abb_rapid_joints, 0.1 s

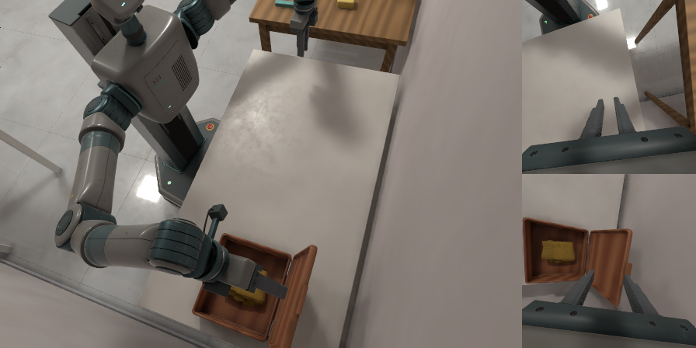R joints 112 46 -79 65 -91 93 -81, 765 -426 337, 46 10 -88, 87 17 47, 68. L joints 110 73 -91 127 108 -98 61, 434 368 134, 1 -6 -100, -9 99 -6, 24. Torso joints 530. Base. Camera 858 -447 1042, -30 31 -90, 85 51 -11
T_ROB_R: MoveAbsJ [112.3,46.3,-78.7,65.3,-91.1,93.5,-81.0], vmax, fine, tool0;
T_ROB_R: g_MoveTo 68.4;
T_ROB_L: MoveAbsJ [110.4,72.8,-90.7,127.1,108.0,-97.8,61.2], vmax, fine, tool0;
T_ROB_L: g_MoveTo 24.0;
Set_torso [529.7];
Set_base [0.0,0.0,0.0];

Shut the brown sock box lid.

T_ROB_R: MoveAbsJ [113.0,40.8,-78.6,55.2,-92.4,92.1,-85.8], vmax, fine, tool0;
Set_base [0.0,0.1,0.0];
